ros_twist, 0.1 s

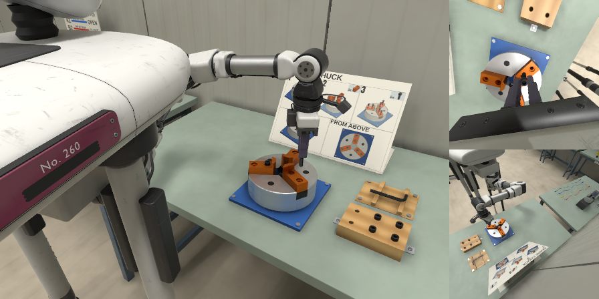R 551 -330 1037, 0 -1 -100, -97 -25 1, 15. Base. Camera -150 -406 1463, 79 33 -52, 36 -93 -4

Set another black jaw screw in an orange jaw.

twist: {linear: {x: 0.020, y: 0.213, z: 0.011}, angular: {x: 0.00, y: 0.00, z: 0.00}}
gripper: {position: 0.000}
cmd_vel: {linear: {x: 0.000, y: 0.000}, angular: {z: 0.00}}
